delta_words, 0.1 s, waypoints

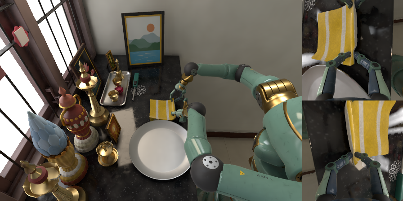R 106 621 598, -42 86 -31, -90 -43 4, 1, tips 0 -5 96, 0 8 97. L 103 623 505, -34 79 51, 91 42 -4, 1, tips 0 6 96, 0 -6 97. Camera 644, -1 72 69, 100 1 0

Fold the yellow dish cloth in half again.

R right 3 down 5 away 1 tipright 1 close 1t500509496i500486493 L right 3 down 5 away 1 tipright 1 close 1t500491496i500513494
